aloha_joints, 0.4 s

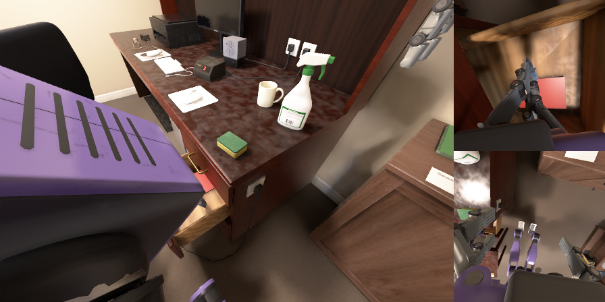R joints 142 41 -60 77 -76 115 -107, 586 59 1103, 0 0 -100, 0 -100 0, 128. L joints -12 35 24 122 49 -68 -94, 272 430 534, 23 -8 -97, -97 0 -23, 0. Torso joints 270. Camera 190 66 1195, 39 57 -73, 83 -56 0
[-0.205, 0.609, 0.417, 2.121, 0.858, -1.191, -1.637, 0.00, 2.475, 0.713, -1.053, 1.340, -1.322, 2.007, -1.864, 1.00, 0.270]

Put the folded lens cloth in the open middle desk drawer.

[-0.139, 0.571, 0.298, 2.008, 0.714, -1.163, -1.622, 0.00, 2.476, 0.713, -1.053, 1.339, -1.322, 2.008, -1.864, 1.00, 0.270]
